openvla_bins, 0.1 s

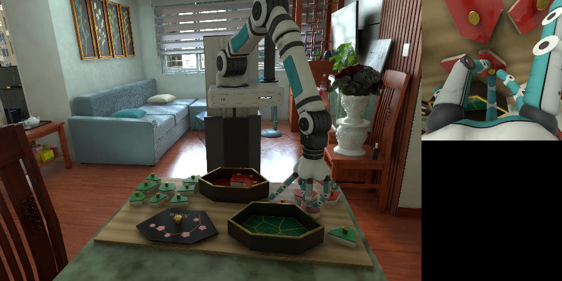R 308 188 871, 5 95 31, 20 29 -93, 20, tips 0 -19 146, 112 -36 131, 11 15 147, -11 14 146, -111 -36 131. Base. Camera 514, -5 -95 -31

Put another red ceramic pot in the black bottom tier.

128 128 128 128 128 128 32 128 128 128 128 128 128 128 128 128 128 128 128 128 128 128 128 128 128
